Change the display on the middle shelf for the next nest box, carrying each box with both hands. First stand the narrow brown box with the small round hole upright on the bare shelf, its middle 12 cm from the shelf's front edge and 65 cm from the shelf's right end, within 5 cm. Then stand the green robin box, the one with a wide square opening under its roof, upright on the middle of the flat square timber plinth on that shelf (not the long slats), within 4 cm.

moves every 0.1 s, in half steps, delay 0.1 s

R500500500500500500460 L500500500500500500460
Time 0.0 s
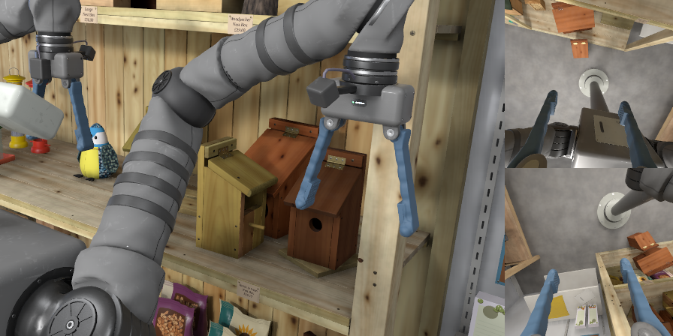C516 R532562410500600500416500555124e473534456 L409565502500600500586500449124e335534521

R511506500499494496460 L506502503501498499460
R530516499494484489460 L514506508503496497460
R544524504492470480460 L527512518506492494500
R549528518490458473475 L537516525510488493500
R551526534487448467500 L545520531513484490460
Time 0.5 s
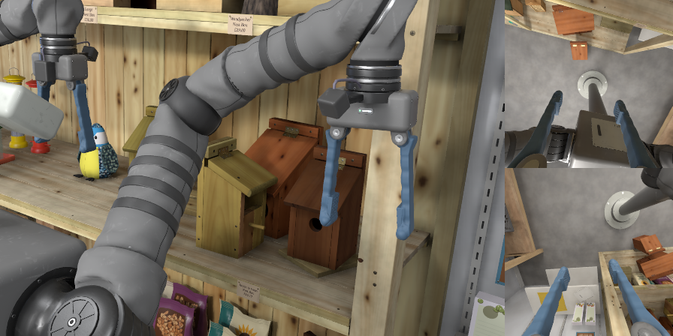C516 R537565410508600497411508545077e475537459 L411566503502600502588499452092e336534522

R554524548486442466500e493572555 L552524535514482489474
R557522559483438463500e497584557 L559526542513480487500
R558518567482434462500e507598558 L566528547513480487500
R559514571477432460500e517612554 L572528550513478484500
R562510574473430459500e528622548 L579530551513476484500
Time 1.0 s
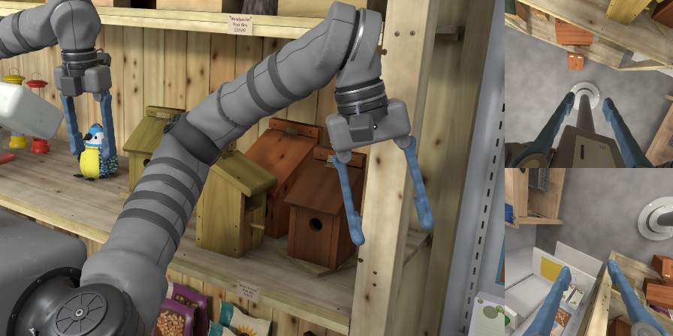C516 R549570422535593496406535500076e475553470 L424572512509599512593496464058e342535525

R564508578469428458500e532628541 L582532551514474483500
R565506582463426455500e537634531 L583534552513472482500
R561504586460424452500e531636523 L582534551511470480500
R555504589456424450500e530640513 L583534552510470479500
R544502592452424446500e531646503 L585536551511470477500
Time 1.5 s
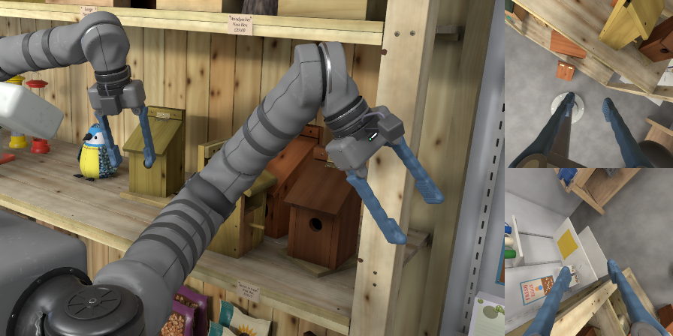C516 R563571439565576501438554443076e482581479 L441579523517596524598487484058e352538529

R532500592449424443500e528646494 L585536551510468476500
R520500596446424441500e520644486 L586538550509468475500
R507504600442424439500e528650469 L589536550507468473500
R491510605441424438500e525652458 L589536550507468470500
R476516606439422436500e520644452 L590536548506468469500
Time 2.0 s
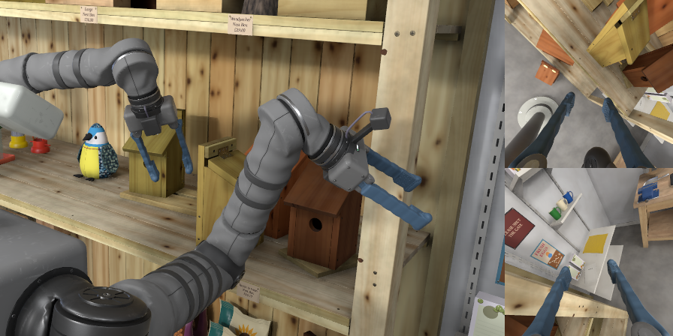C516 R568571460586547520503534406076e487612477 L460587534526590535595470506058e363544533

R455522607442422436500e506630449 L588534548504468467500
R439526609443420438500e499618448 L588532548504470467500
R424538610442420439500e497610443 L586530547501470467500
R411548609442418439500e496602439 L585528545501470467500
R405560609443420438500 L581526547500470466500
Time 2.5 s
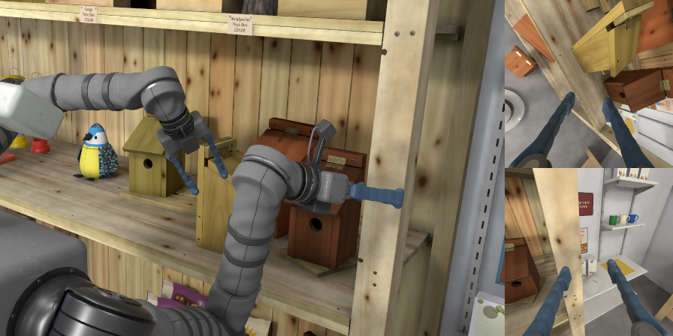C516 R557577484581523554559477423076e489640466 L479594544536582544582450526058e374552536

R405568609445420436500 L576524548501472465500
R414576612446424435500e486580435 L572522547500472466500
R429586616448428433500e472568449 L571522545501474467500
R462592617451438433500e466556458 L566520541500476469500
R498596615456450433500 L562520540500478469500
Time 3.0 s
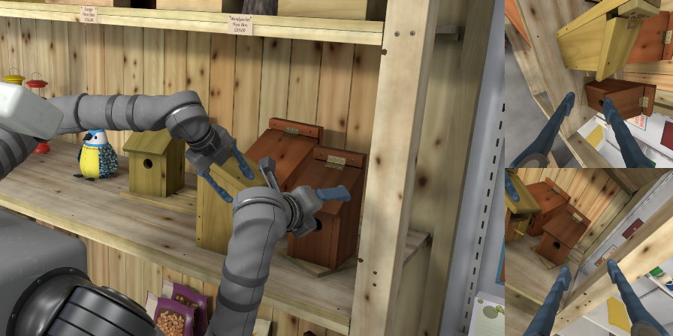C516 R538593509551521583562424481076e486660453 L495599554545573552561432542058e384561538

R537592608465466436500 L555518535499478473500
R562586596469480441500 L547518530499480476500
R572574581476494448500 L538516527500482480500
R572562564480504455500e497510489 L528516523500486483500
R557540542487508467500e493506496 L517514517500490489500
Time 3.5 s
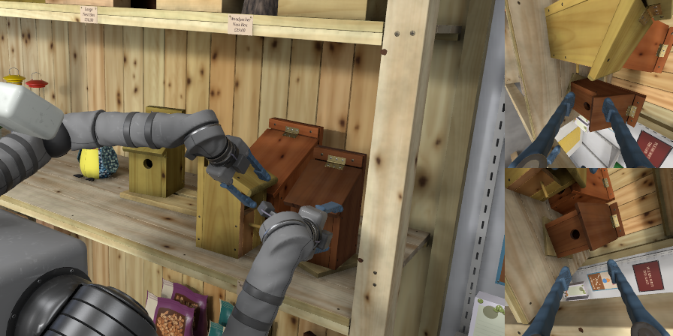C516 R546612530544524587523404515076e484667445 L506603561549565559541424550058e392569538

R535520521493506482500e496502501 L508508508
L503502503
hold
R503498500500502500500
hold
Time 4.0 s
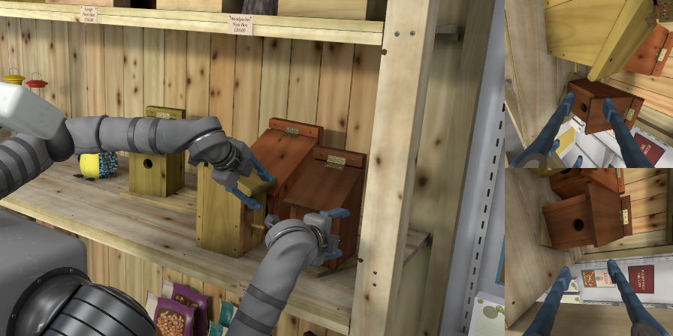C516 R552616534548522585513403519076e483668444 L508604562549563560536422552058e394571538

hold
R506500514497502503500 L507504510
R510502530493502507500 L516508518499498501500
R517504548492500511500 L524512530499496501500
R523504559490498513500 L530514541499496501500
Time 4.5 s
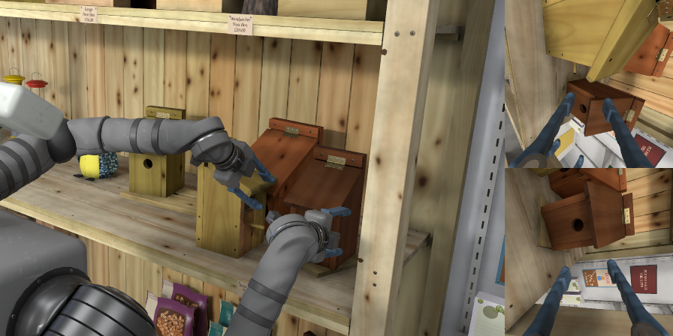C516 R553616538549526583515403521076e484666446 L509605564548563560536423552058e395572537

R528506565490496513500 L535516550499496501500
R532508569492496511500 L538520558499494501500
R538510567493498510500 L542522559
R542508562 L541522561501494501500
R541508558496502501500e510456533 L541522564
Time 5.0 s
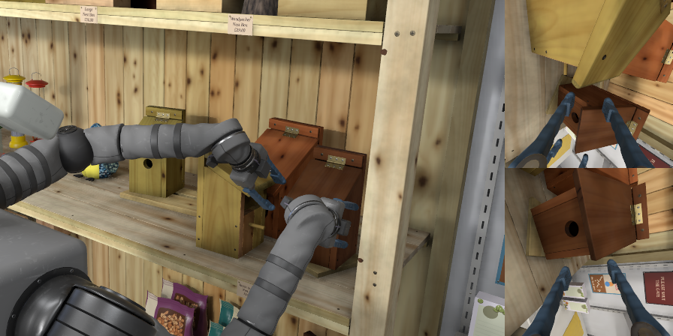C516 R559618552544535582523407527076e490656454 L517609575545565561535424555058e404576534

R537508557497502497500e506460531 L541524561
R532508552497502494500e501466527 L540526557
R527506550500502492500 L537528551503500497500
R521504541500502492500 L532530541504502496500
R511502534503502492500 L530528530506504494500
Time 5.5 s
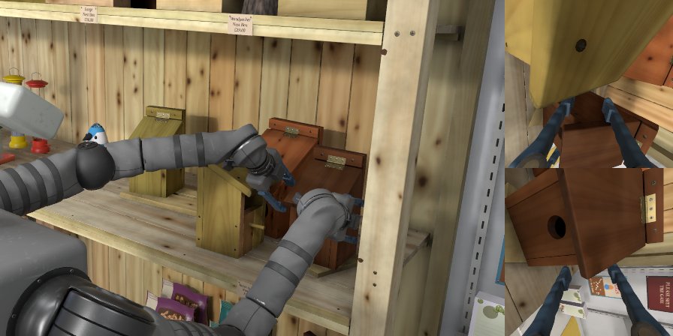C516 R567620563546536581521407529076e492647460 L526615587544565562535424555058e416582526

R496504527501500496500 L530520510
R480504523501498499500 L531510489503504497500
R470502521501494501500 L530504476500506497500
R466498523503492503500 L527498473
R465492524 L528492469499508496500
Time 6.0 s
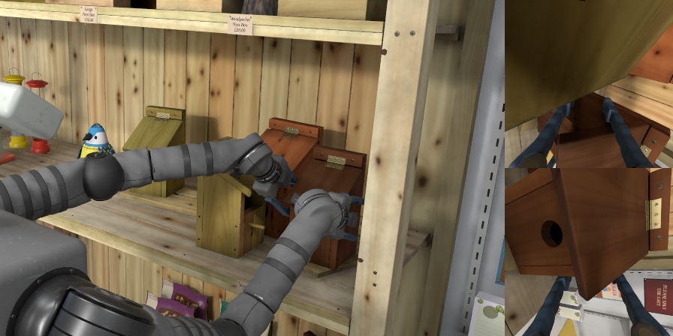C516 R567620568547534581519406529076e491645462 L530618589547563562534422553058e422586521

R465484524503490503500 L528484469
R462474521503490503500 L525474466
R459464516504488501500 L521466462500506494500
R455464506504488501500 L517466452
R453466499503486503500 L513470445
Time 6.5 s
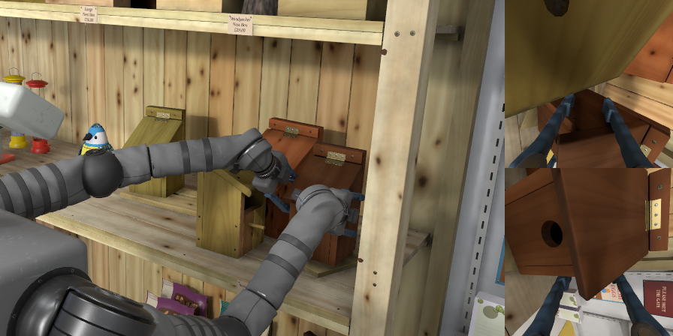C516 R566617568546534582518406529076e492644463 L529615589546563562534422553058e421585522

R451470493 L511472441
R451474493504488504500 L511474443
R453482501 L514482452
hold
R465490516 L524492467500508494500
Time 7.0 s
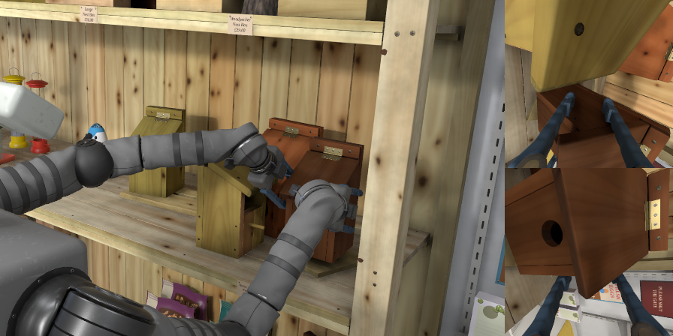C516 R563613563543534583518406529076e494646461 L526611584547563562534422553058e415581526

hold
R465490518
hold
R458488508 L520492463499508496500
R445482493501492501500 L507488451499510496500
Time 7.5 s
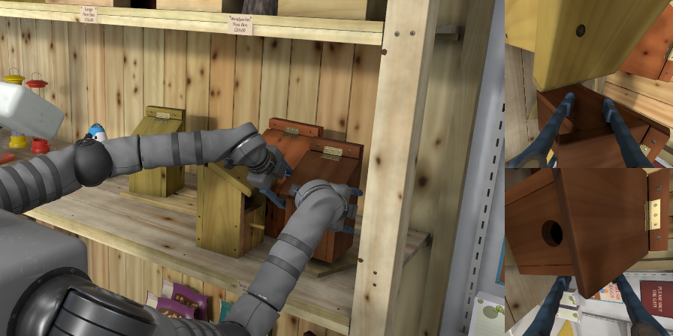C516 R563613563543534583518406529076e494646461 L526611584547563562533422553058e415581527

R431474473499492501500 L492480432497510494500e462490527
R417468456 L476472414497512494500e446482537
R407468443 L463468398497512494500e435476540
R397466436501490504500 L451466391497512494500
R386468433e490532479 L441466390497512494500
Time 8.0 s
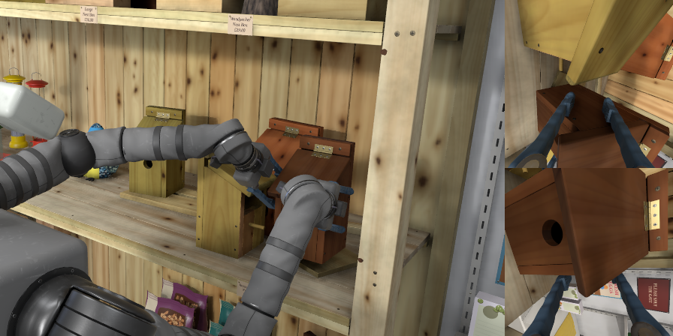C516 R554609552544536582518407531076e494650457 L518608573549563560534423554058e405578534

R378472432501488504500e492530477 L434466388497514494500
R371476436 L424470392
R366478439500490503500 L415472398497512494500
R359480449 L408476411497512494500
R353486457500490500500 L400480425497512494500
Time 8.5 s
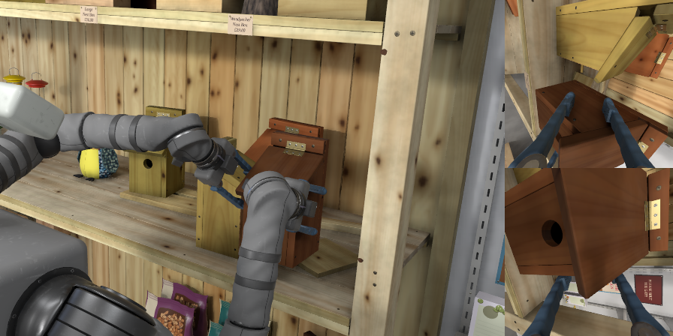C516 R535604534543537582519407532076e495657451 L498602555553563557533423554058e386570541

R349490473 L395486441
R347496486501492499500e480504508 L394490459499510496500
R349500501 L395494477500510497500
R347502514504492499500 L394496496503510497500
R347504525504492499500 L397498510
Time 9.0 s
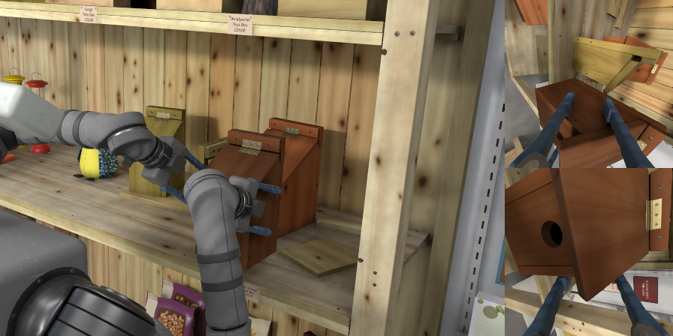C516 R509603528544538581519407532076e495657450 L472601549556562555533422554058e362569545

R350508534503494497500 L398502520
R356510542503494497500 L401506531501508499500
R359514551503494497500 L404510540503508500500
R361516556503494497500 L408512549
R366518561503494497500 L411516555501506501500
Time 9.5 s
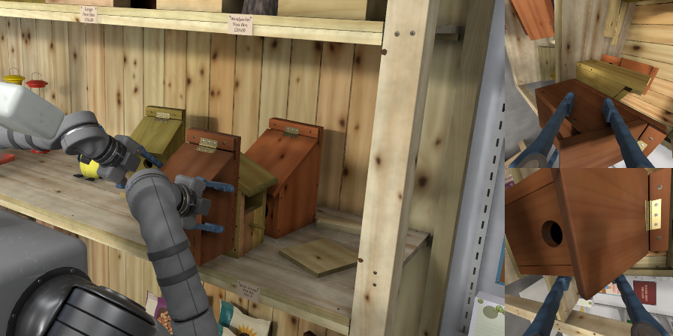C516 R483606535547536581520407530075e485656457 L447604557557561555534421551058e334576545

R373518568 L418518559501504501500
R380518572504490496500e446490523 L426520562503504500500
R392516579507488496500e482476524 L436520566503504500500
R404518585508486497500e500472523 L446520571503504500500
R415516593507484499500e514462525 L458518576503502500500
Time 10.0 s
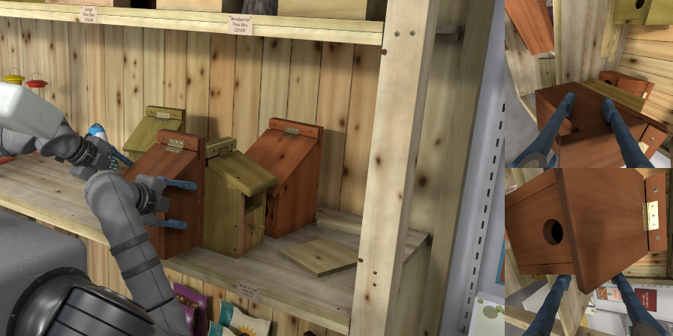C516 R463610550547534581519406528076e472654462 L428609574556561556536421549058e311585538

R424514599507482499500e506464525 L467518581
R433510606507480499500e508458528 L479514586
R443506613507478501500e494464525 L487510589
R452502619507478501500e479468524 L496504592
R457496619507478501500e482462527 L504500592499502499500
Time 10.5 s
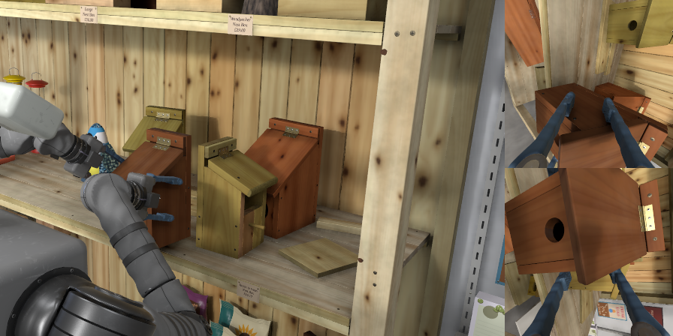C516 R453614571540532586518405527076e474646468 L418613596555560557536421549058e304590534

R463492616506478503500e487454530 L513500592
R467492612506478503500e486452528 L521498586499502499500
R472492605506478503500 L527500581499502499500
R472490596507478504500 L530500572
R473490583507478504500 L532502561
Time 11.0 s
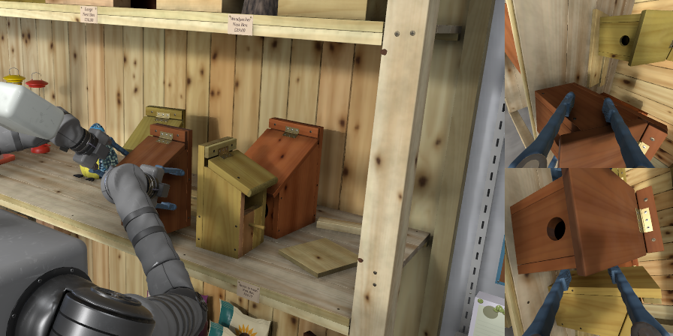C516 R451615595530532590518406528076e471637474 L416614618554562557536422550058e311590538

R473494575507480504500 L534506548500502497500
R473500561507482504500 L534510534
R470504547 L531516520
R469508531507488504500 L530518504499504496500
R467508518 L530518493
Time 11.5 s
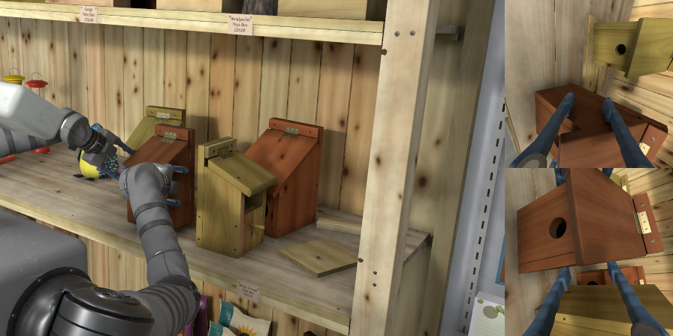C516 R452618608521532592517406529076e467632476 L417617631553562558536422551058e318591542

R469510511 L530520484497504497500
R470510507506494503500 L530518479
R469504506 L530512476
R469496506506494503497
R470494507503494503509 L530504479496504496500
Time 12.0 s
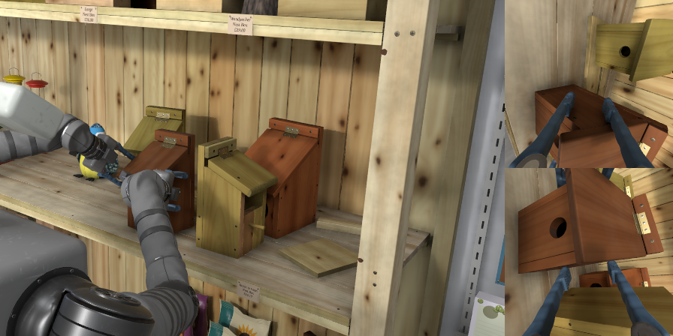C516 R452622608520531593517405528076e466634476 L417621632553562559536422550058e319592542

hold
hold
hold
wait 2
R489494497 L510500490497502497500
R507496487501496501500 L493500499
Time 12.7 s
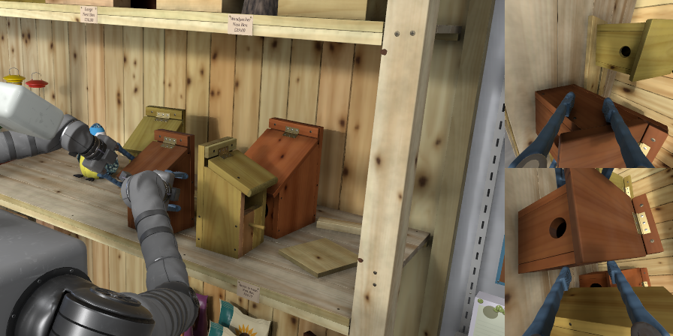C516 R452622608519531593517405528075e467634475 L417621632553562559536421551058e319593542

R517500477500498500500 L477500500
R523508472 L460500503499498499500
R516516462500500497500 L446500494496496499500
R510522453501500496500e531542472 L443494480494494497500
R499522445501500493500e530544470 L443484466492490497500
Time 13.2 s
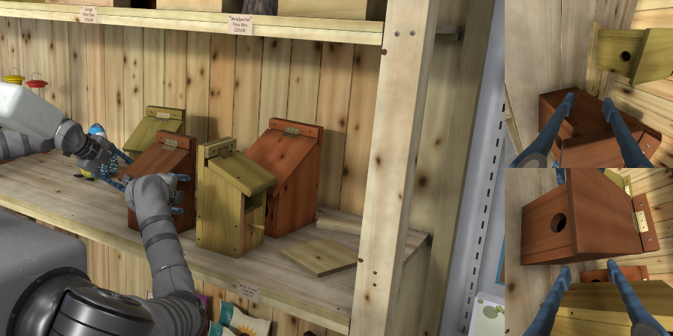C516 R454623604518531593516405528075e471639473 L412622632553562558535422551058e315593540

R489520443501500493500 L448476456490488496500
R489520441501500493500 L456470445489488494500
R497520441501500493470 L465468436490488493512
R509520441503502494500 L477468429490488493500
R521520442503504494500 L492468424493490493500
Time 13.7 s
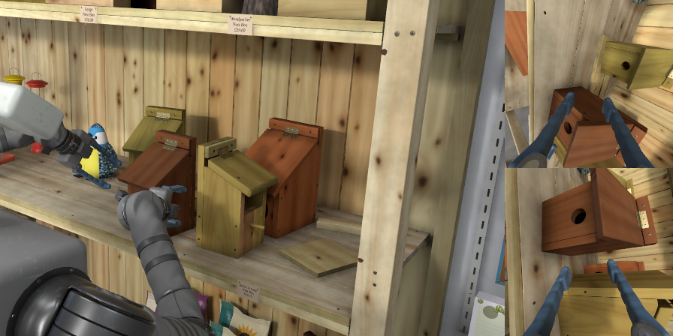C516 R453627591520528594511404526075e476649466 L401617622551564558527424559058e304592534

R533518442501506496500 L511470421494492494500
R541514445501506496500 L533472419497494494500
R550514448503506497500 L555478417499498493500
R555518448501508499500 L571486415500500494500e517486511
R561516448501510499500 L584492417501502496500
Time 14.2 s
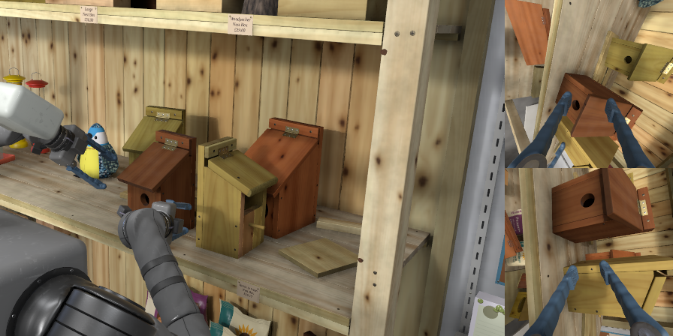C516 R460631579524526594509403524045e483657457 L404610605551563559520425563070e299591530

R564516448501510499500 L592496419504504499500
R565514449501510499500 L598504422507506499500
R565516452501510499500 L602510427508506500500
R565514455501510499500 L602518432510508501500
R568514458501510499500 L600524442511508503500
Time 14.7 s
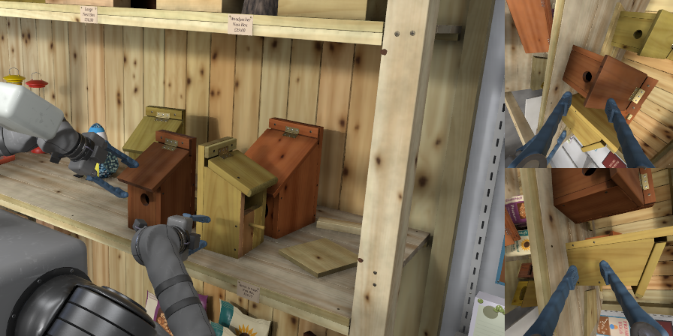C516 R474634568530524592510403522045e491662447 L424610588553559560520422559070e309589536

R565512460501510499500 L592534453511508506500
R559510463503508500500 L585542466511508506500e574498531
R552508468501508501500 L569552482508508506500
R547508470500508500500 L558558496507506507500
R538504476 L541558507504504507500
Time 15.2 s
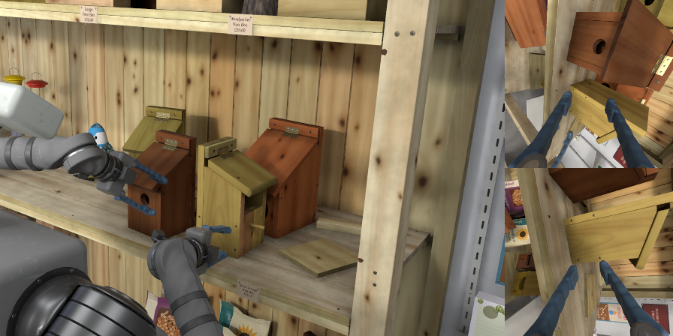C516 R487637559536523590511403520045e498666437 L443617578555556562526418552070e325588544

R531506480500506500500 L527550513
R520502489 L513532510500502503500
L506514506
L501504501
hold
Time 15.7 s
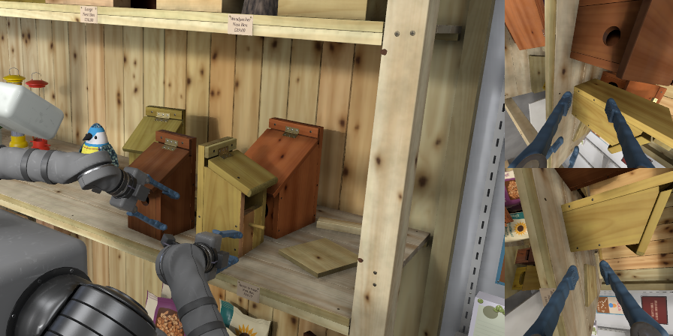C516 R493637556539523589512403520045e500666434 L449626580554557562530419550070e331591546

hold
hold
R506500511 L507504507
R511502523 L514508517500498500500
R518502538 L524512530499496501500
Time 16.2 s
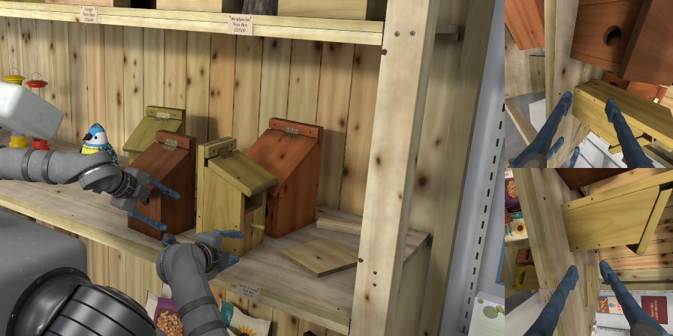C516 R494637556539523589511403520045e500666434 L450627580554558562530419550070e331591546

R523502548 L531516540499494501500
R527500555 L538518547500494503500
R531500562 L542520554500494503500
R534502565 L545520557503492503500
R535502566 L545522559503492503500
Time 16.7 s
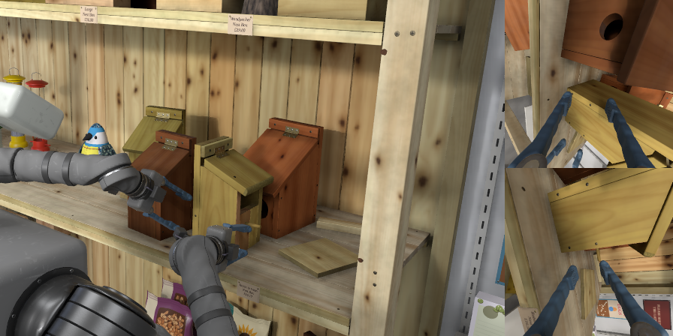C516 R499638568540523589511403520045e500663440 L456630590550559564529419552070e340593549

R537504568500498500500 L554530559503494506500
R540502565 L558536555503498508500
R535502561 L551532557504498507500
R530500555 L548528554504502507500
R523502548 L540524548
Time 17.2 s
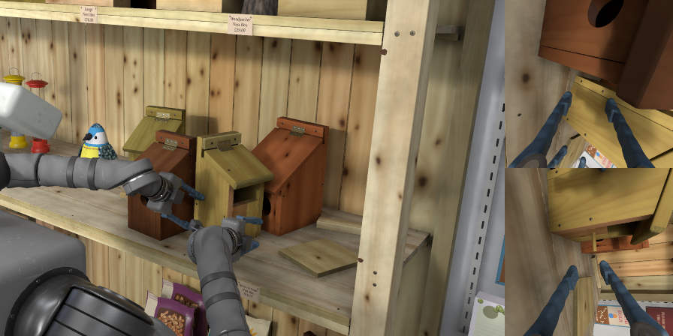C516 R506638582539523589511403520045e499657448 L465635603545557568526418551070e352595550

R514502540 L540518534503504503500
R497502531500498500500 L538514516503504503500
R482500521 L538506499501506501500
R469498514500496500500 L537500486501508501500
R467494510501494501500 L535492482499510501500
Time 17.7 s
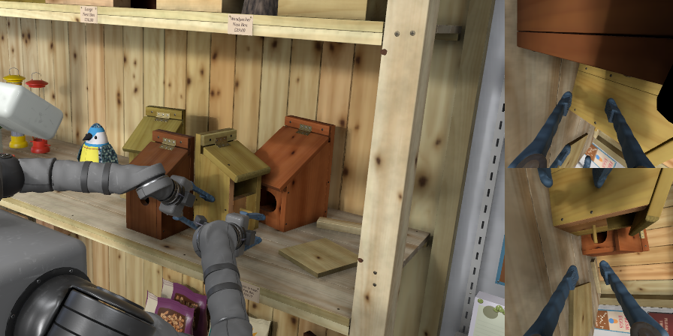C516 R507638589538523589511403520045e497653453 L471637607546556569527417549070e359598550

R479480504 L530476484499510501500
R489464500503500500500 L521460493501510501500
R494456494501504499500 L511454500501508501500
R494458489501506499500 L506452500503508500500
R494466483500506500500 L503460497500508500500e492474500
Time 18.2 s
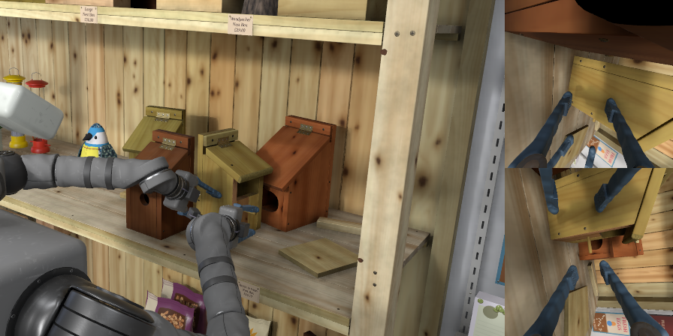C516 R503632589538522590511402519045e496651455 L475632605550556567530417547069e360596550

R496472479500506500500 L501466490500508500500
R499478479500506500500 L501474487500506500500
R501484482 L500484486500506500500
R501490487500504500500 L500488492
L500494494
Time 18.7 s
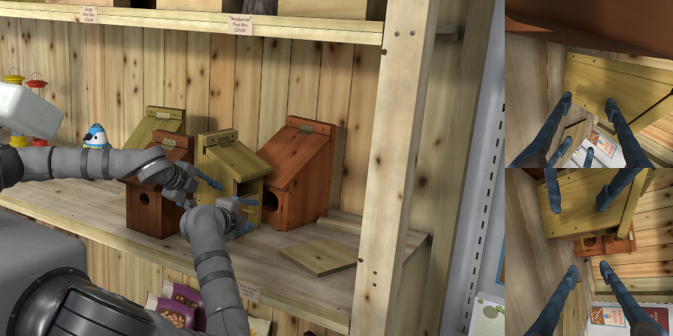C516 R502627585541521589512402518045e496651455 L475626603553555564532417545070e359592550

hold
hold
hold
R497506514 L487496499
R496512530 L475490494501500501500
R493520547 L458482491503500503500
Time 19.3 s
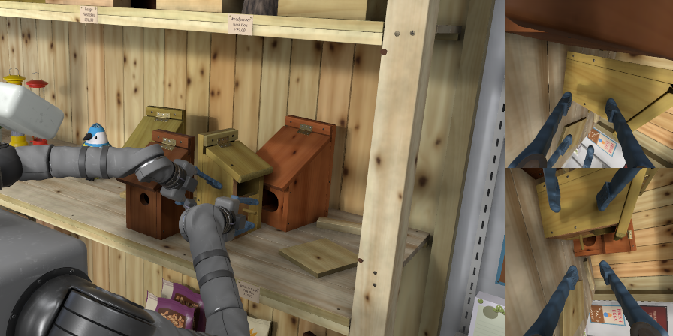C516 R502627586542521588512402518045e496650456 L475625602553555564532417545070e358592550

R490522558503500500500 L449476489
R493526566 L445470484501500504500
R491528571 L442470482
R496526572501502499500 L446468477
R500522568500504497500 L452468475501500501500
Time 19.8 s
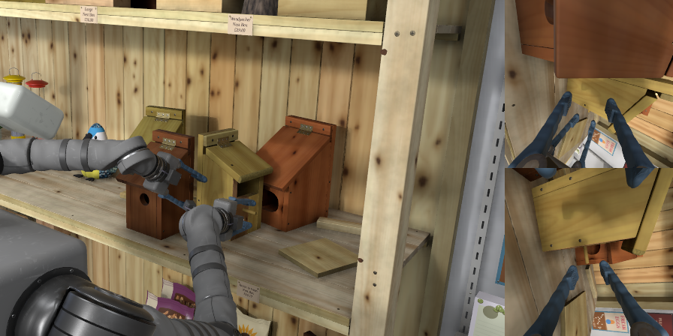C516 R501632599542521588512402517045e489647463 L463619599552555565534417544070e348588549

R508518562500508497500 L463470469500502500500
R518512555499510496500 L476470465499502499500
R520508545499510496500 L487474465497500497500
R517504534499508496500 L496478467497500497500
R513502518 L499486479
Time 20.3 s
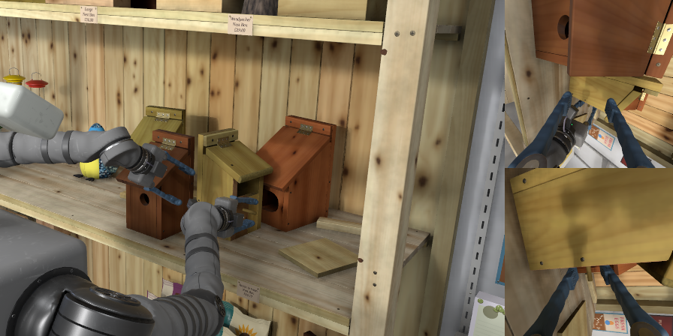C516 R503635612548520585510402517045e479636472 L457613592553555564534417544070e340585548

L499492490499500499500
L500498497
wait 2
R500500500500500500460
R500500500500500500460
R500500500500500500460
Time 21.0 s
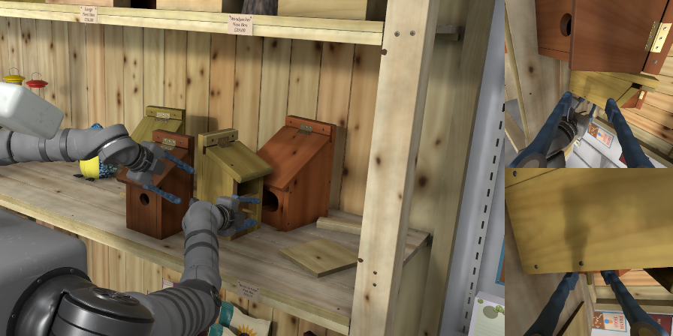C516 R504635613549520585509402517045e477632475 L457612590554555564533417544070e339584548

R500500500500500500462
hold
hold
hold
hold
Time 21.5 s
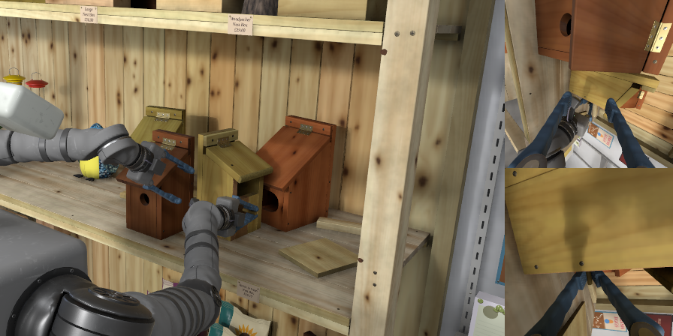C516 R505635613549520585510402517002e477632475 L457612590554555564533417544070e339584548

R501500496 L501504501
R506500489 L503510503
R511500477 L506520506499498499500
R520500466 L510526507
R528500458500498500500 L514532511
R535500453499496499500e555542459 L516536513499498499500
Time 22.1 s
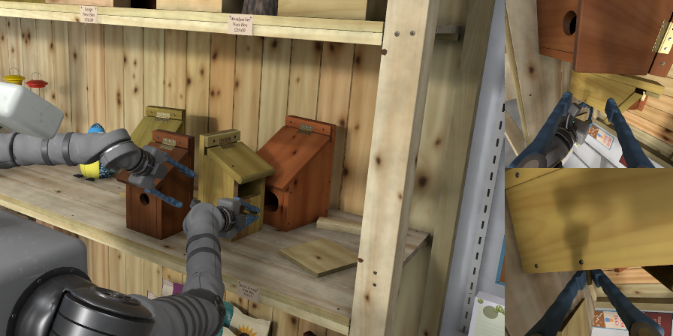C516 R506635610549520585510402517002e479636472 L458615592553555564532417545070e340586548

R538500451 L516540516
R541498451500494497500 L517540514499498499500
R538498453501492499500 L517542514
R540498455 L517542517499498499500
R540498460499494499500 L517542514
